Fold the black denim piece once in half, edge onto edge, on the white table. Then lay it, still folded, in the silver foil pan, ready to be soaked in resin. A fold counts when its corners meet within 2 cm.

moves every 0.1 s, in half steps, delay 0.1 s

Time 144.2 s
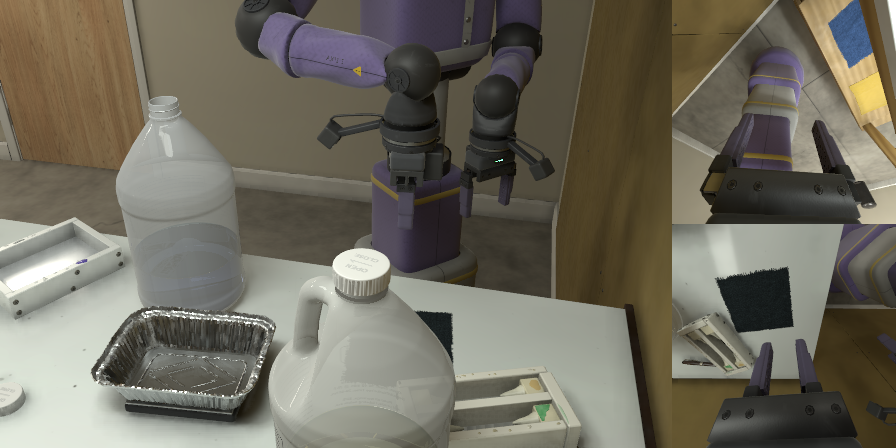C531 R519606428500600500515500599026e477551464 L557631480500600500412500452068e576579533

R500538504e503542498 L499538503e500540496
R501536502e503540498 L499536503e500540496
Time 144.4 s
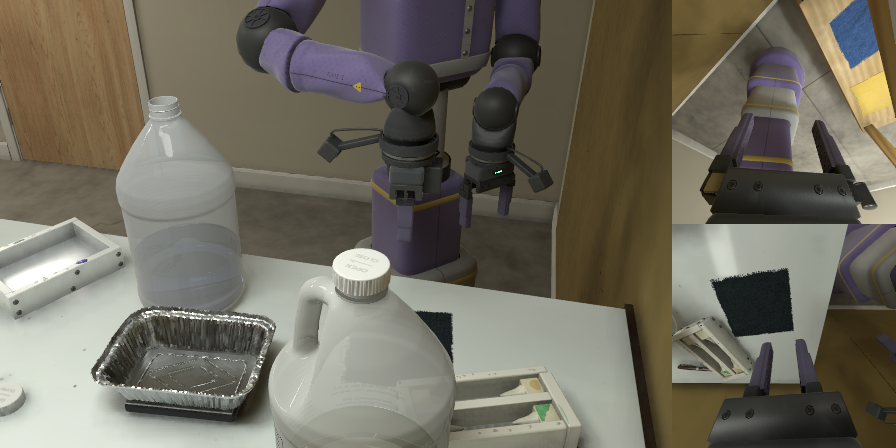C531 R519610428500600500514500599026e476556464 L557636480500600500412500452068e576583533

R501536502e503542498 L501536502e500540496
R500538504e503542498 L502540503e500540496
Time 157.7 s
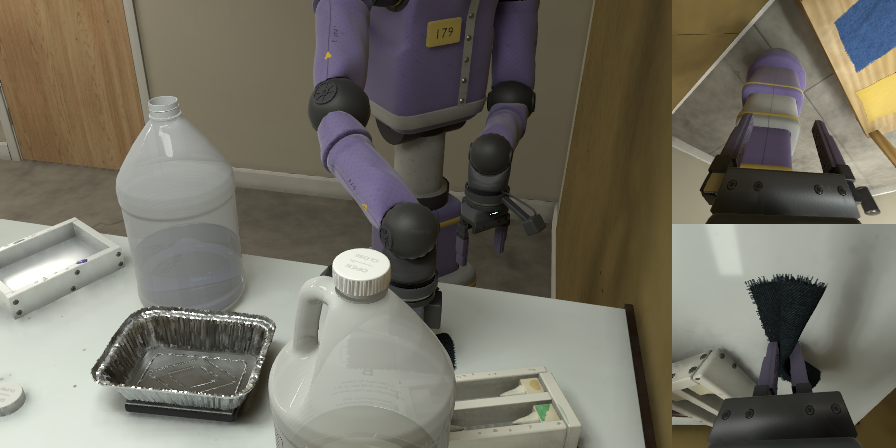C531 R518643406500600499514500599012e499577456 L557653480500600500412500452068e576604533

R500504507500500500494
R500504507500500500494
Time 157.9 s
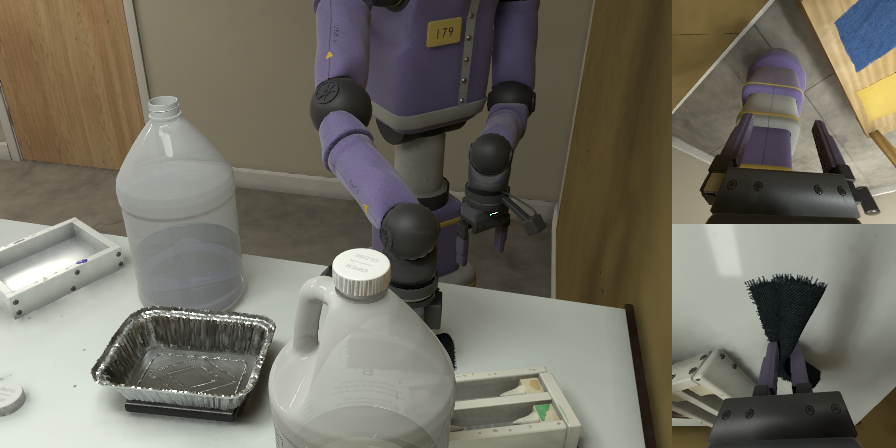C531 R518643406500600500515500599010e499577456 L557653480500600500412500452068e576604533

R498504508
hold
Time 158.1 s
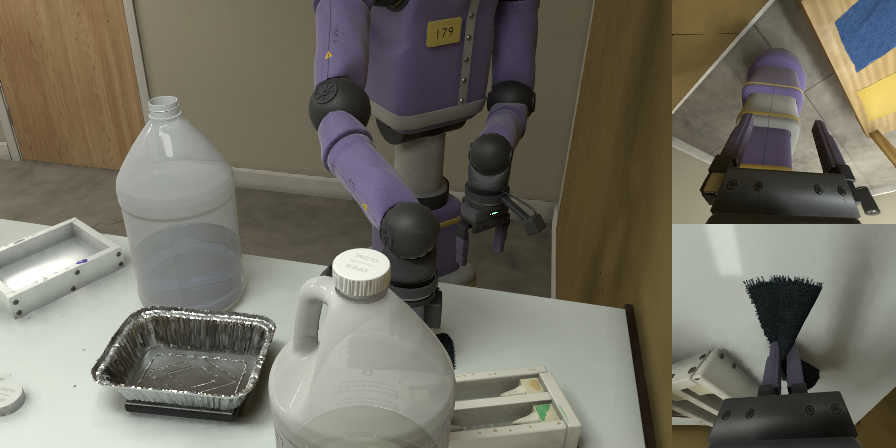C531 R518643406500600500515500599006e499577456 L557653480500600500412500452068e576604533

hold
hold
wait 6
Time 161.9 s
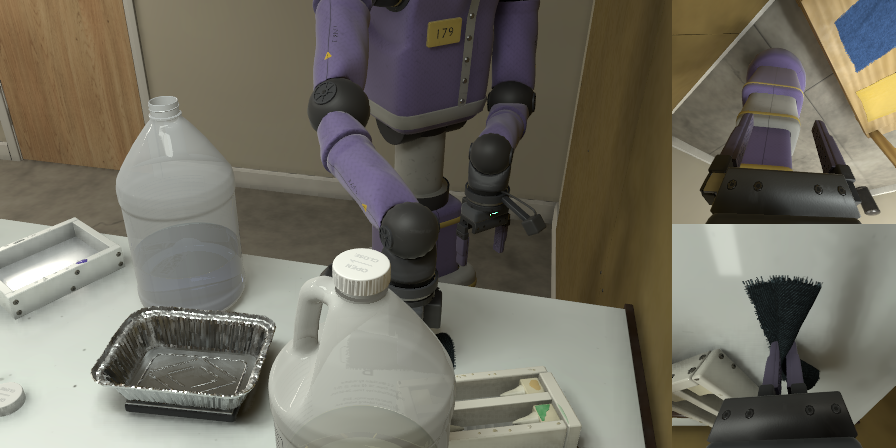C531 R518642406500600500515500599005e499577456 L557653480500600500412500452068e576604533

R500430507
R501418506
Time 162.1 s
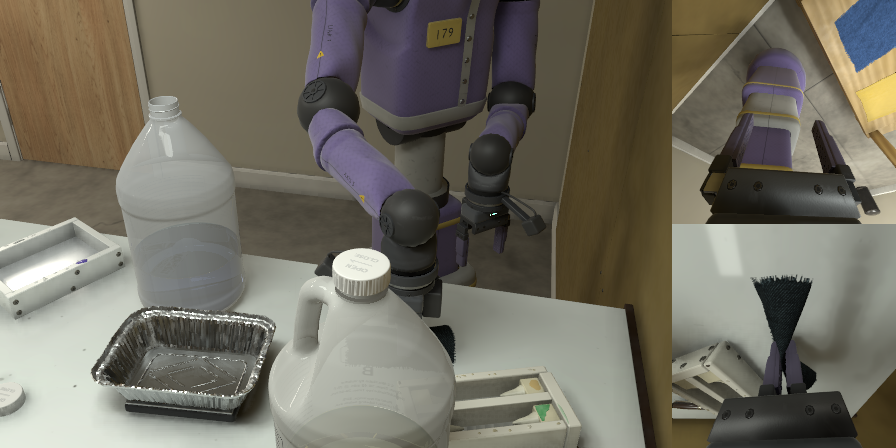C531 R518636406500600500515500599004e495577456 L557653480500600500412500452068e576604533

R501422506
R500434504
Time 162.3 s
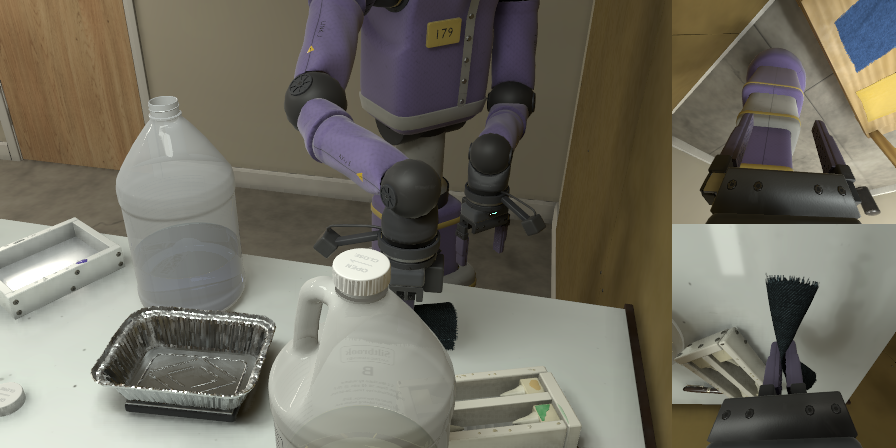C531 R518627406500600500515500599004e491575456 L557653480500600500412500452068e577604533

R500460504
hold
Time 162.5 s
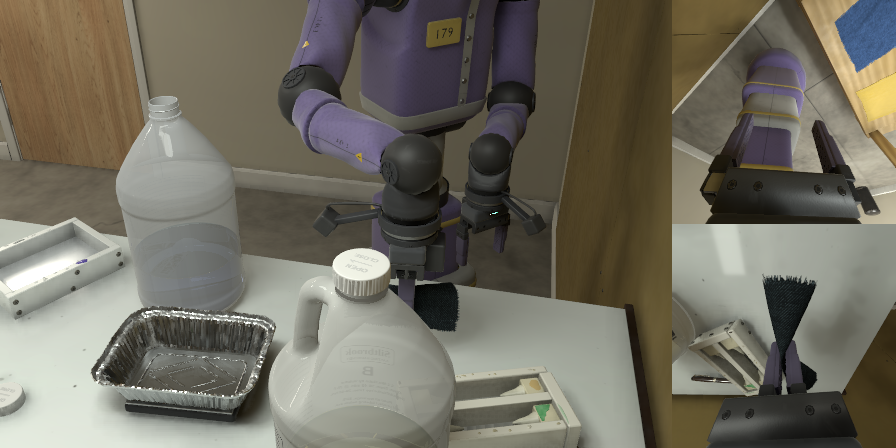C531 R518621406500600500515500599004e489573455 L557653480500600500412500452068e577604533

hold
hold
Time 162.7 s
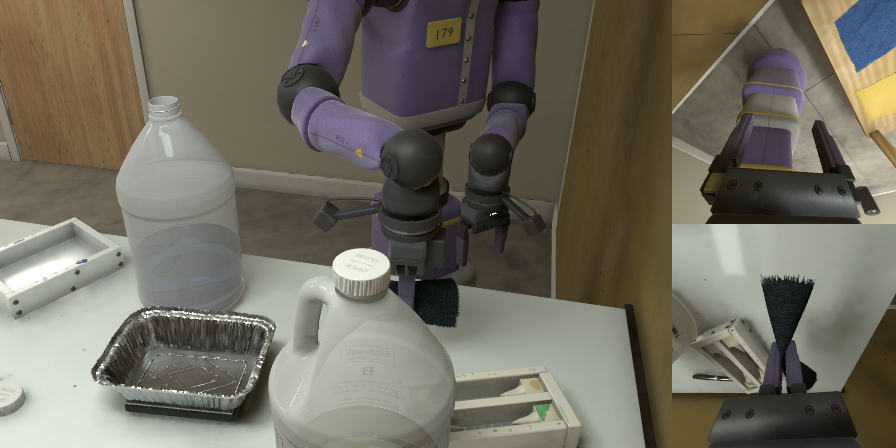C531 R518621406500600500515500599004e489572455 L557653480500600500412500452068e577604533

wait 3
R467492498497500506500
R429486493493500516500
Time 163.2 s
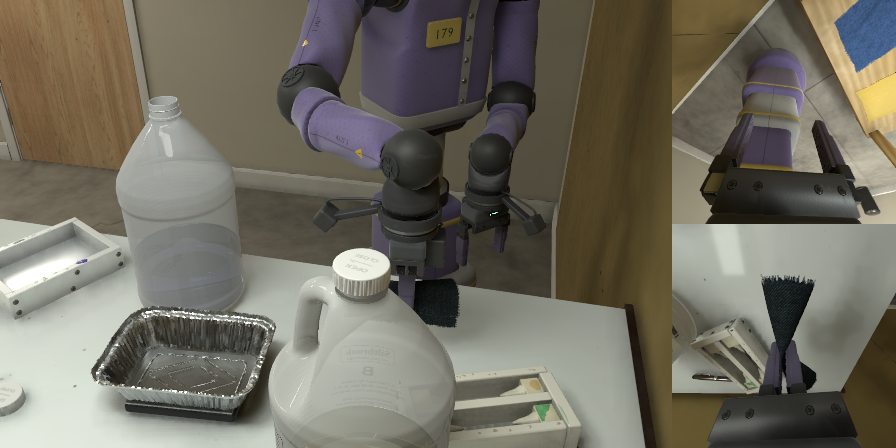C531 R518621406500600500515500599004e489572455 L557653480500600500412500452068e577604533

R406484490491500521500
R396484489490500522500
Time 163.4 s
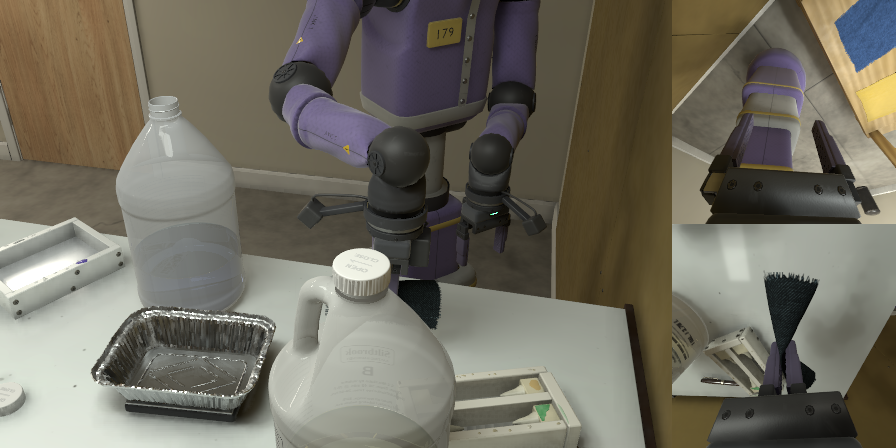C531 R510620405494600498515503599004e485571456 L557653480500600500412500452068e577604533

R393486488488500523500
R394488490489500525500
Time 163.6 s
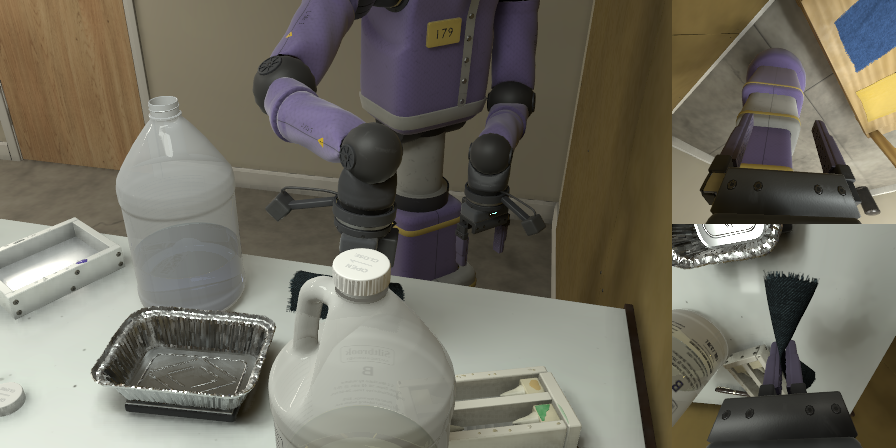C531 R499618403486599494514508599004e480569457 L557653480500600500412500452068e577604533

R394492490489500525500
R393498488491500524500
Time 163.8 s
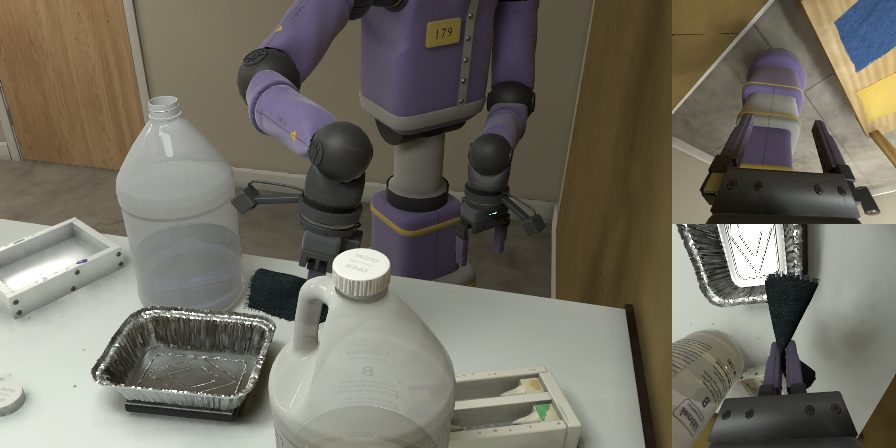C531 R487617402477597490513513598004e475567459 L557653480500600500412500452068e577604533

R393502488491500524500
R396504489488500523500
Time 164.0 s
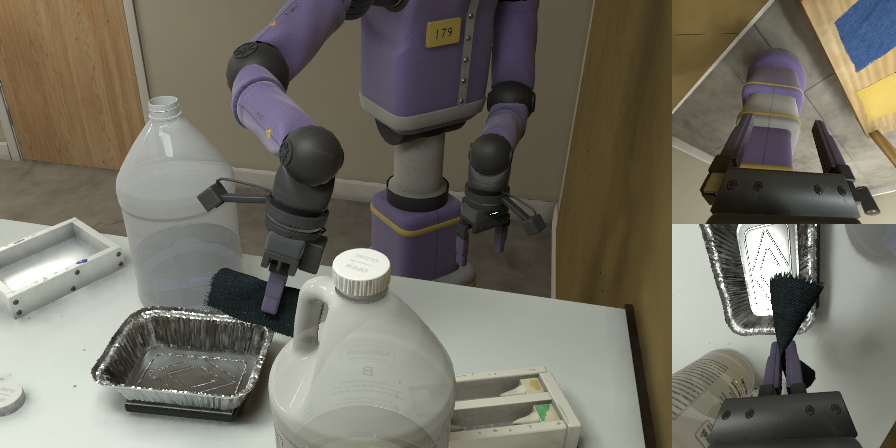C531 R475617400469594487512518598004e472566460 L557653480500600500412500452068e577604533

R413502493489500520500
R435502496493500516500
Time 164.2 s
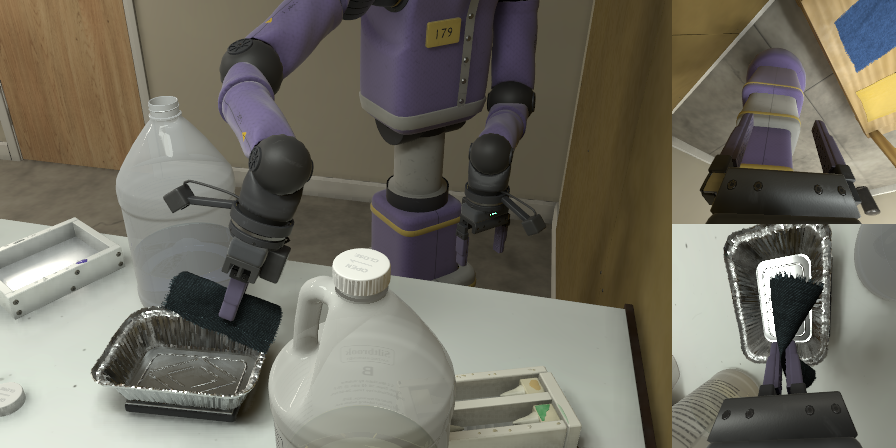C531 R463618398461591483510523597004e470565461 L557653480500600500412500452068e577604533

R465500499496500509500
hold
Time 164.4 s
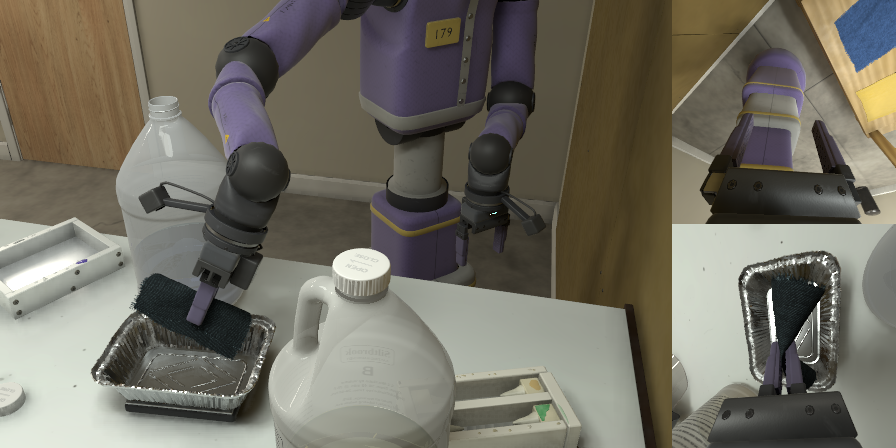C531 R455618397456588481509525596004e469565462 L557653480500600500412500452068e577604533

hold
R502498503498500501500
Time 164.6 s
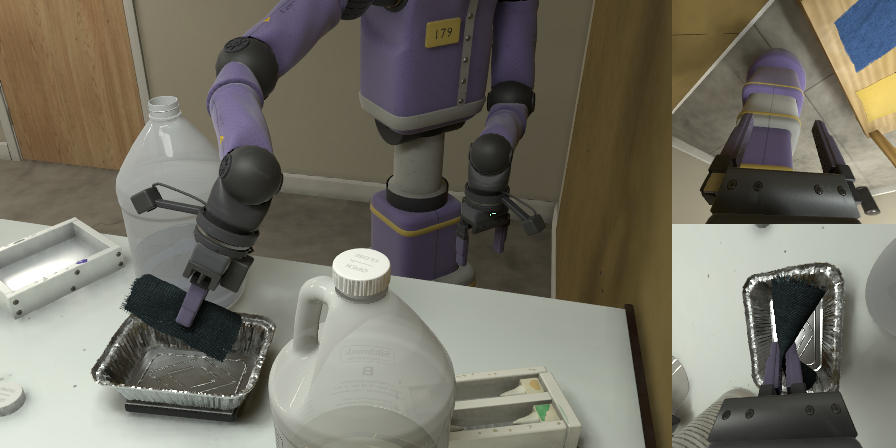C531 R454618397455587480508526596004e469565462 L557653480500600500412500452068e577604533

hold
hold
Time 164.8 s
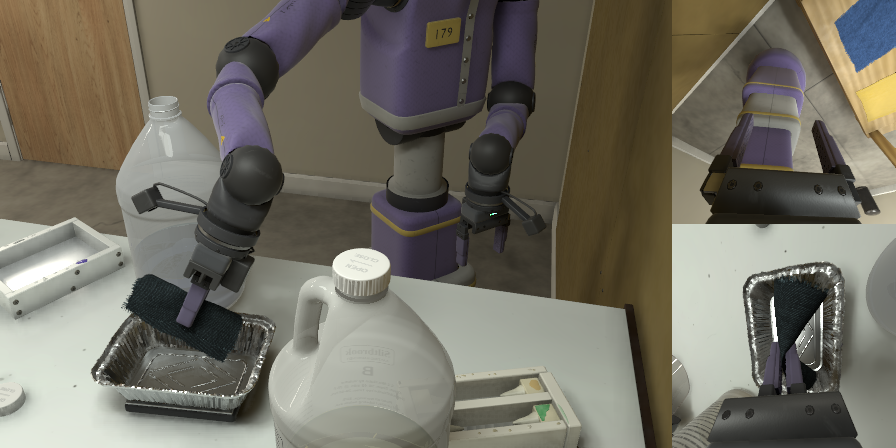C531 R454618397454587480508526596004e469565462 L557653480500600500412500452068e577604533

hold
R502516503
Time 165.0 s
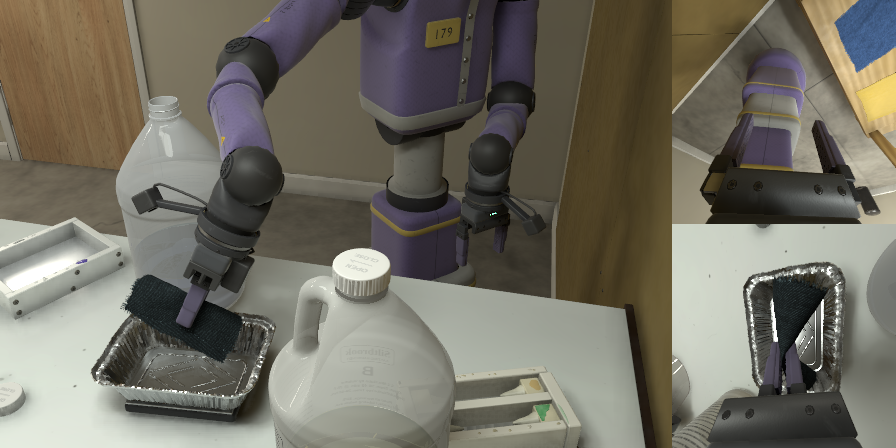C531 R454619397454587480508527596004e469565462 L557653480500600500412500452068e577604533

R502536503
R502544503
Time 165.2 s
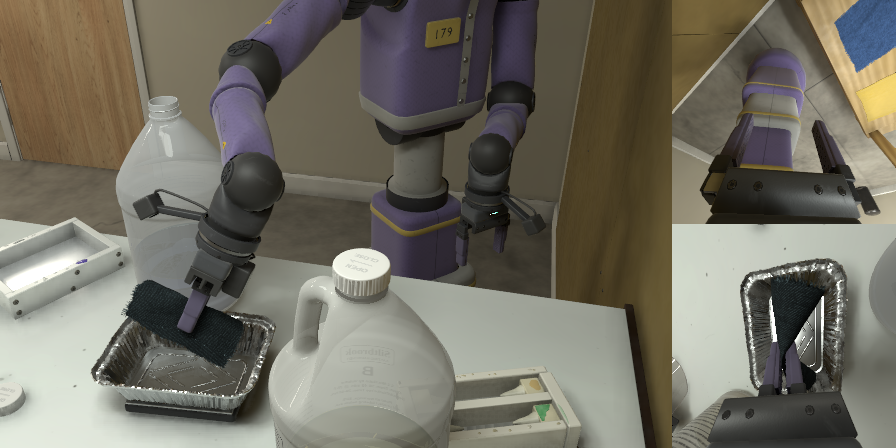C531 R454622397454587480508527596004e470566462 L557653480500600500412500452068e577604533

R502544503
R502538503
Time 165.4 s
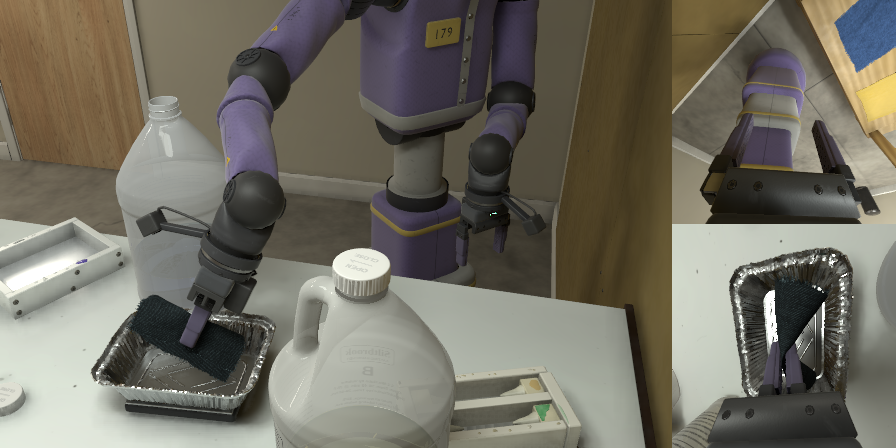C531 R454627397454587480508527596004e473568461 L557653480500600500412500452068e577604533

R503528505
R503514505
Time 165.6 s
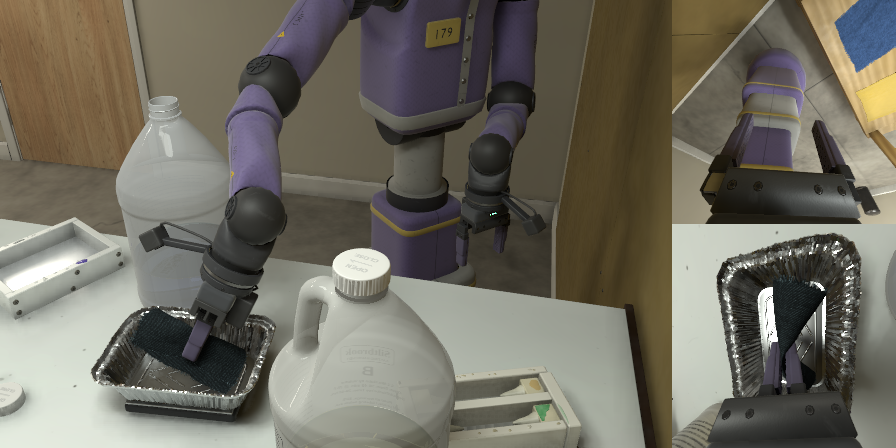C531 R454631396454587480508527596004e476570460 L557653480500600500412500452068e577604533

hold
hold
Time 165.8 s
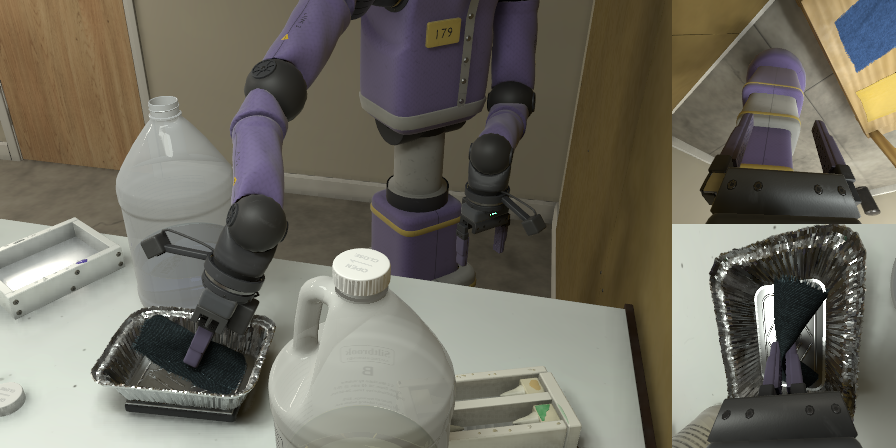C531 R454633396454587480508527596004e478571459 L557653480500600500412500452068e577604533

hold
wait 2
R502494508
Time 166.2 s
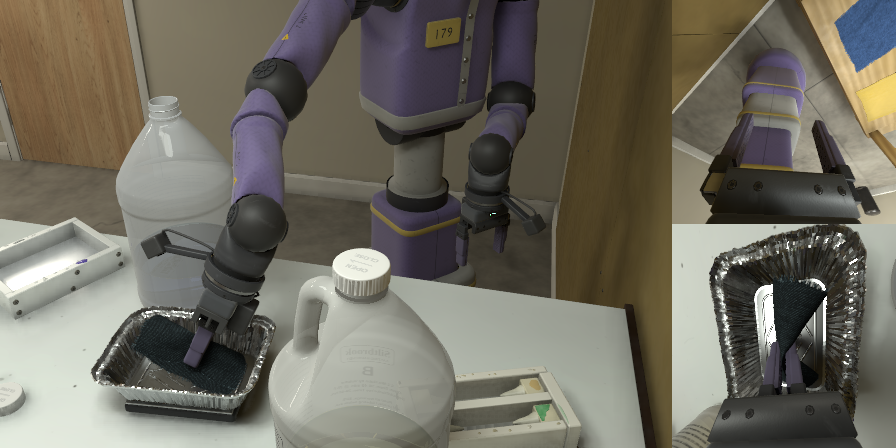C531 R454633396454587480508527596004e479571459 L557653480500600500412500452068e577604533

hold
hold
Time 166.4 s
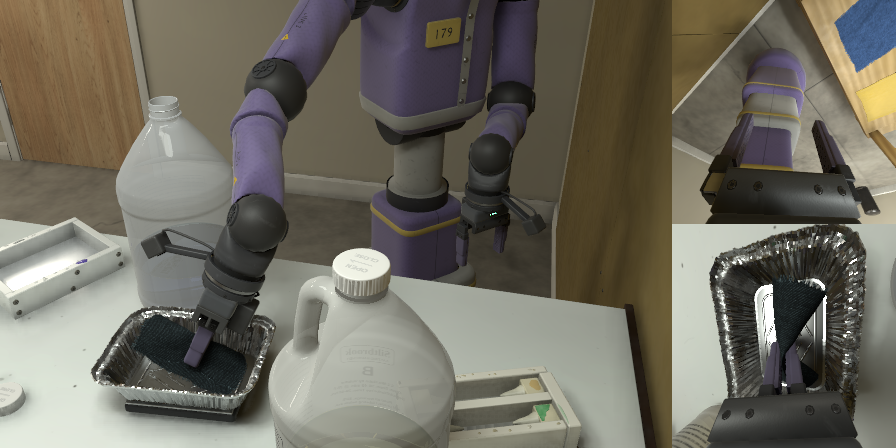C531 R454633396454587480508527596004e478571459 L557653480500600500412500452068e577604533

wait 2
R501496506500500500538
hold
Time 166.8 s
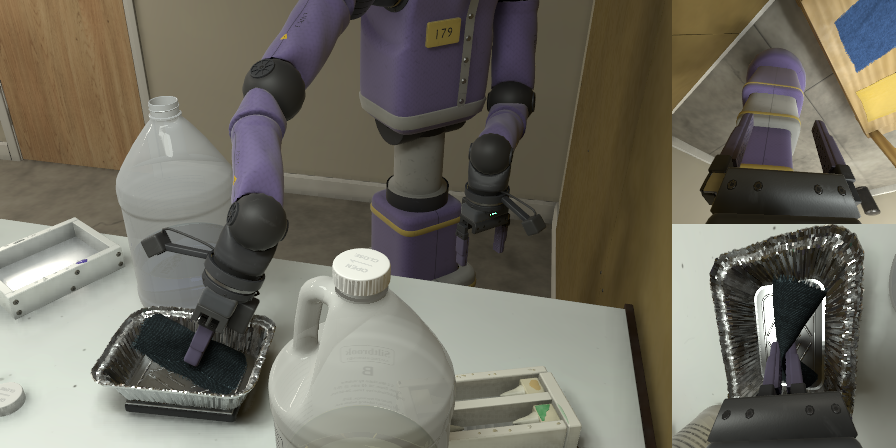C531 R454633397454587480508527596004e478571459 L557653480500600500412500452068e577604533

hold
hold
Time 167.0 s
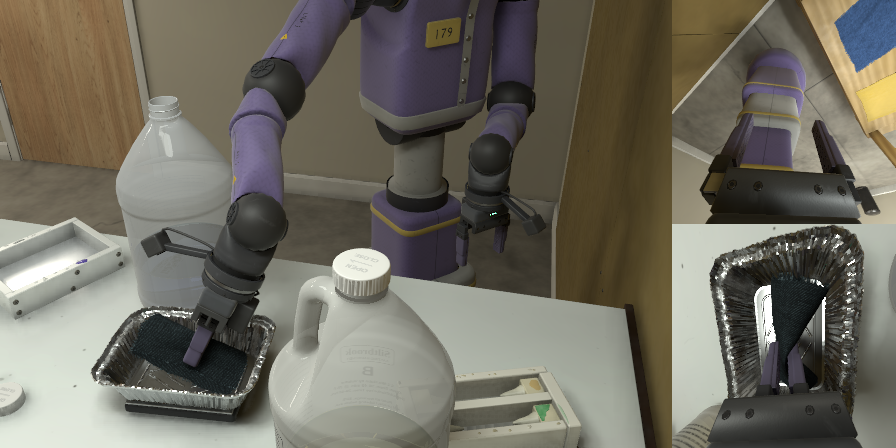C531 R454632397454587480508526596016e478571459 L557653480500600500412500452068e577604533

hold
hold
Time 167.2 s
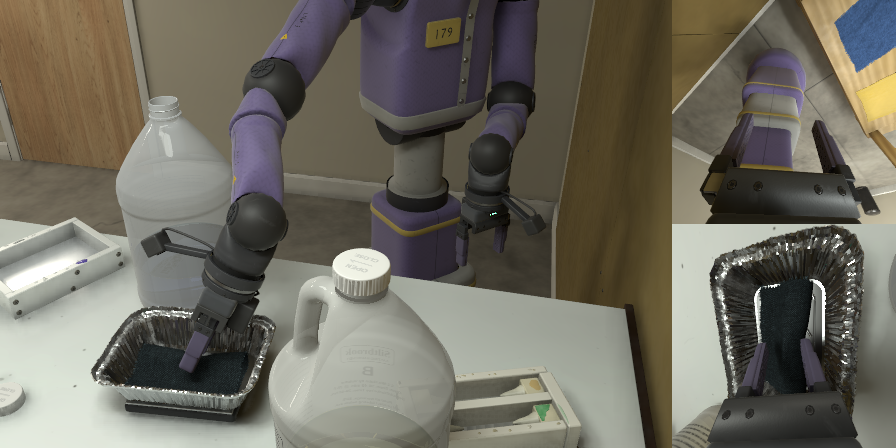C531 R454632397454587480508526596042e478571459 L557653480500600500412500452068e577604533

R503482505
R501458506
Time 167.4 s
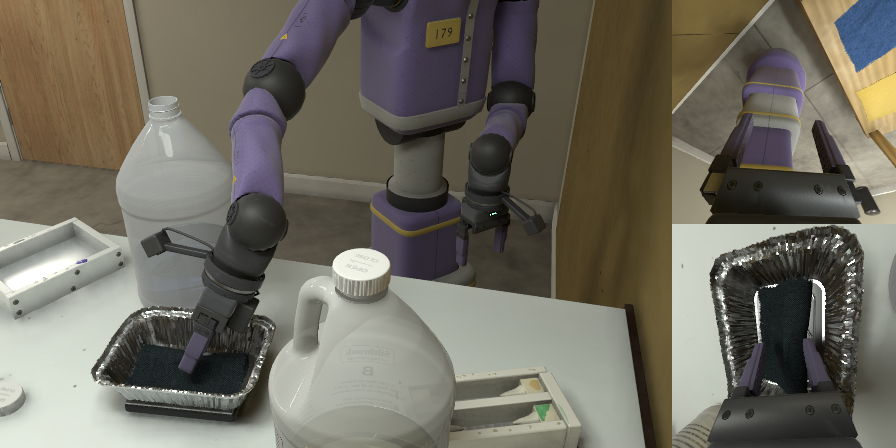C531 R454632397454587480508526596042e478571459 L557653480500600500412500452068e577604533

R501438509500500500506
R503424512e461462509
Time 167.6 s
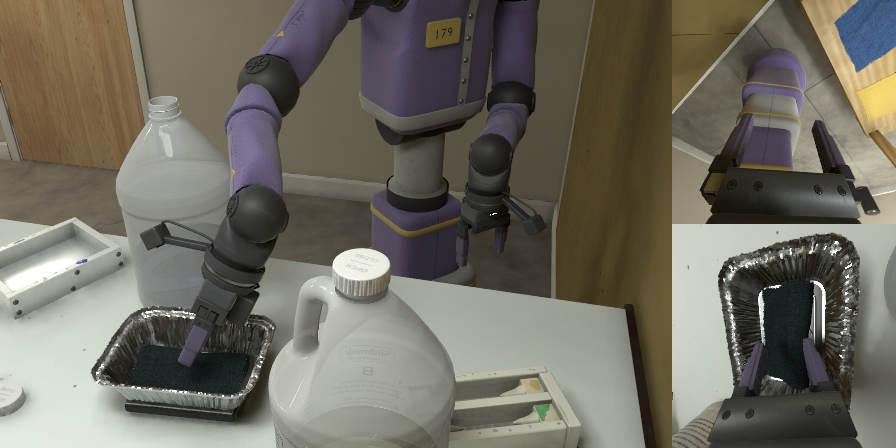C531 R454628397454587480508527596042e475570460 L557653480500600500412500452068e577604533

R508416521500500500518
R514412531
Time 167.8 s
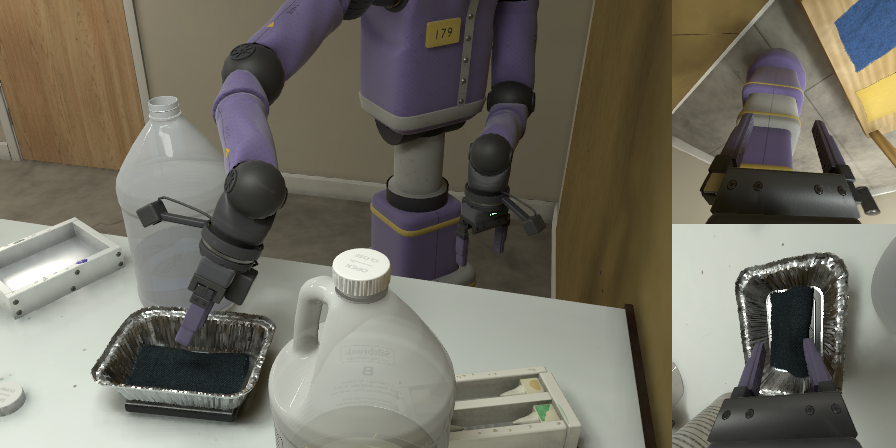C531 R455620397454587480508527596048e470565462 L557653480500600500412500452068e577604533

R514418536500500500508
R513434534
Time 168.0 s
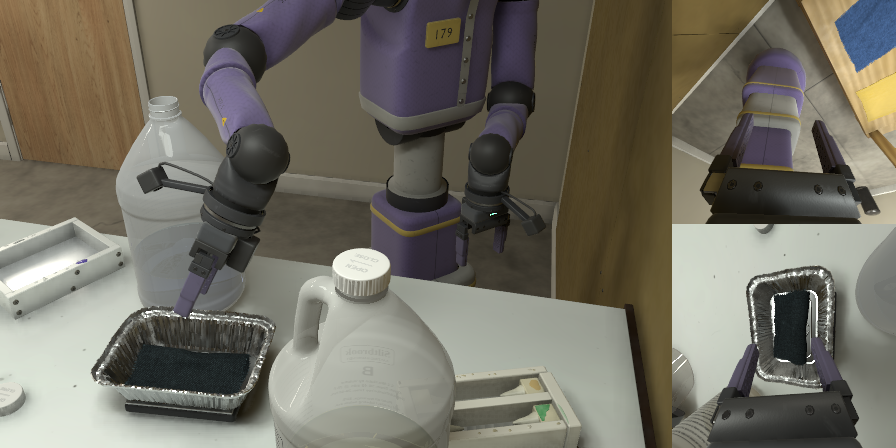C531 R456611400454586480508527596060e464560464 L557653480500600500412500452068e577604533

R508456525
R504480514
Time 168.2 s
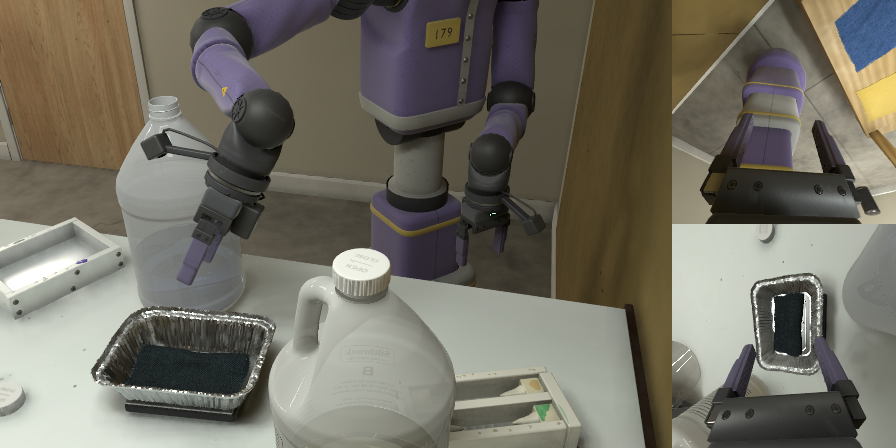C531 R457603404454586479507527596068e461556467 L557653480500600500412500452068e577604533

hold
hold
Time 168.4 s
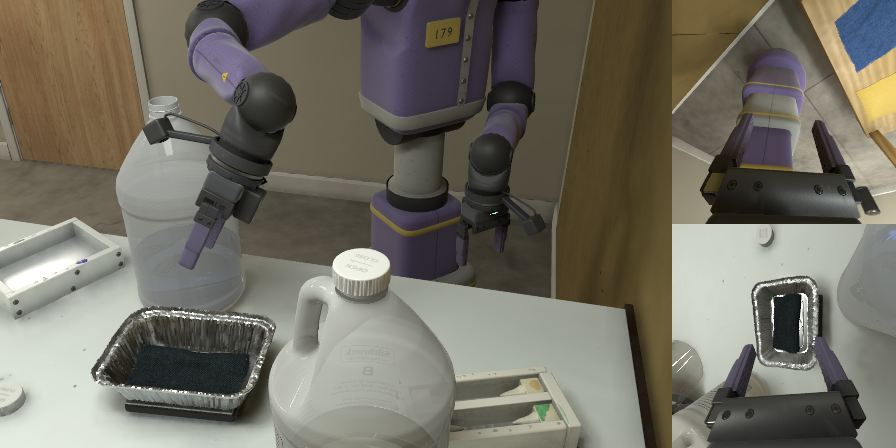C531 R458601405454586479507527596068e460554467 L557653480500600500412500452068e577604533

hold
hold
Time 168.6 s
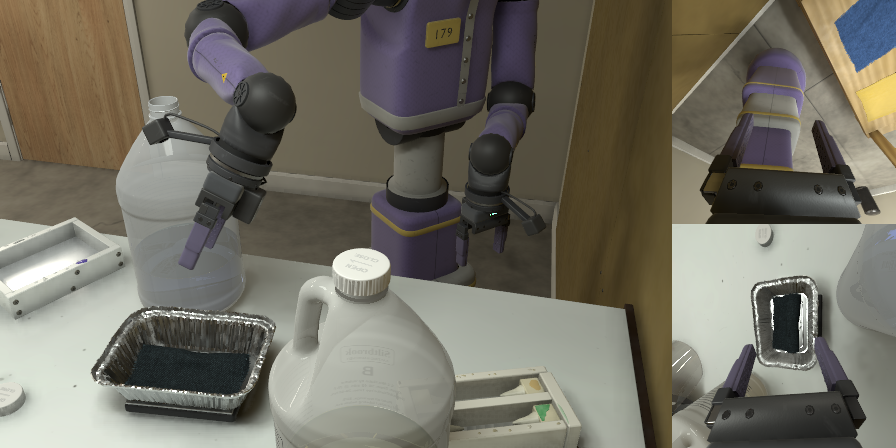C531 R458601405454587480508526596068e460554467 L557653480500600500412500452068e577604533

hold
R501498502
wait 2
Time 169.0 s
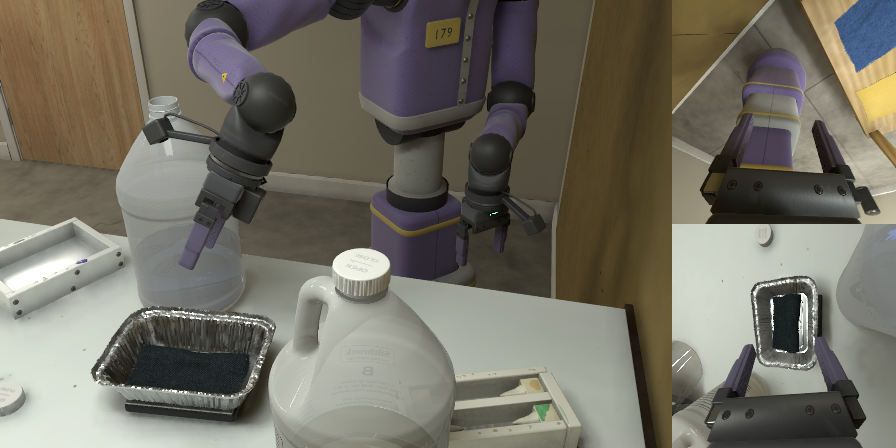C531 R458601405454587480508526596068e460554467 L557653480500600500412500452068e577604533

hold
hold
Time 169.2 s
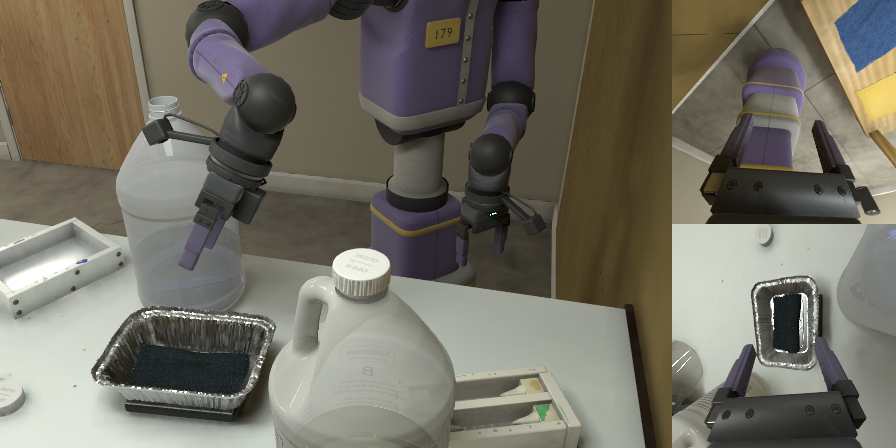C531 R458601405454587480508526596068e460554467 L557653480500600500412500452068e577604533

hold
hold
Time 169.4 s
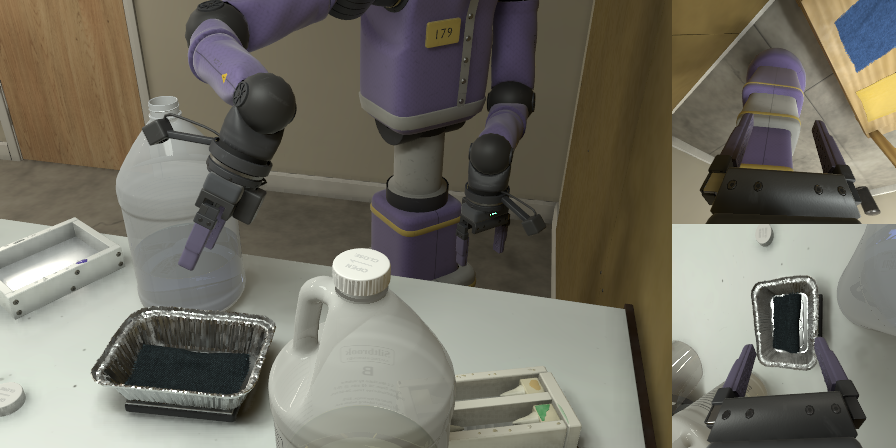C531 R458601405454587480508526596068e460554467 L557653480500600500412500452068e577604533

hold
hold
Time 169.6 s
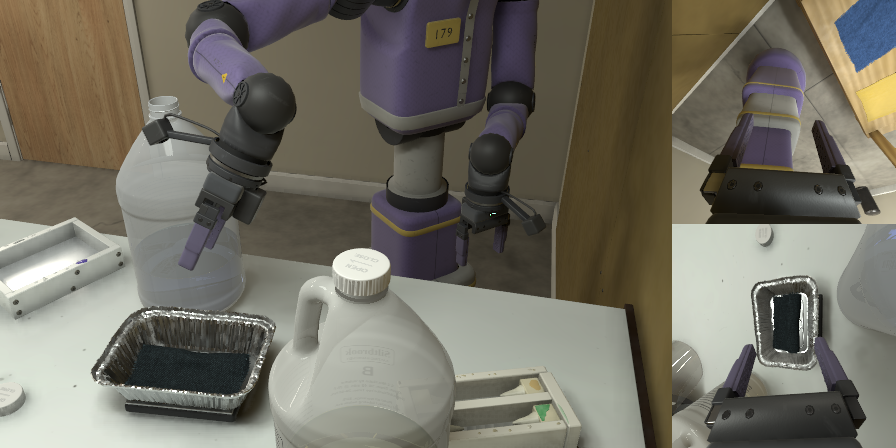C531 R458601405454587480508526596068e460554467 L557653480500600500412500452068e577604533

hold
hold
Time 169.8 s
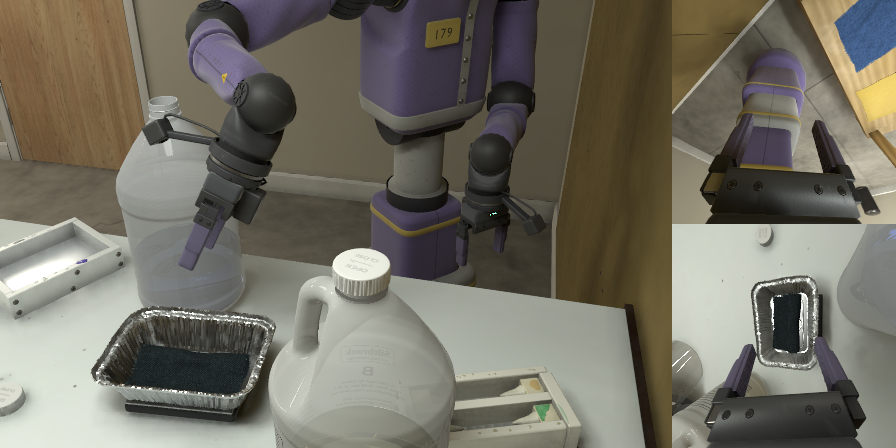C531 R458601405454587480508526596068e460554467 L557653480500600500412500452068e577604533

done
